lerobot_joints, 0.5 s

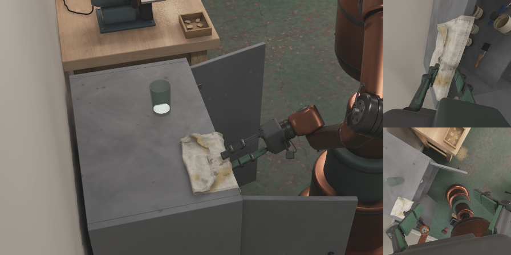R joints 102 25 -66 70 -80 102 -112, 502 94 1326, 0 0 -100, 0 -100 0, 138. L joints -30 63 -40 110 -48 -71 41, 286 581 905, 64 64 -42, -30 -30 -91, 48. Torso joints 574. Camera -309 1710 2177, 41 -62 -67, -85 -53 -3
{"right_j1.pos": 102.3, "right_j2.pos": 24.6, "right_j3.pos": -66.1, "right_j4.pos": 69.8, "right_j5.pos": -79.7, "right_j6.pos": 101.8, "right_j7.pos": -111.7, "right_grip.pos": 100, "left_j1.pos": -29.8, "left_j2.pos": 63.2, "left_j3.pos": -39.7, "left_j4.pos": 109.8, "left_j5.pos": -47.6, "left_j6.pos": -70.8, "left_j7.pos": 41.5, "left_grip.pos": 35, "t1.pos": 573.6}

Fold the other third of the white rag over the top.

{"right_j1.pos": 102.3, "right_j2.pos": 24.6, "right_j3.pos": -66.1, "right_j4.pos": 69.8, "right_j5.pos": -79.7, "right_j6.pos": 101.8, "right_j7.pos": -111.8, "right_grip.pos": 100, "left_j1.pos": -31.7, "left_j2.pos": 64.7, "left_j3.pos": -38.9, "left_j4.pos": 113.5, "left_j5.pos": -46.6, "left_j6.pos": -71.8, "left_j7.pos": 40.7, "left_grip.pos": 24, "t1.pos": 573.6}
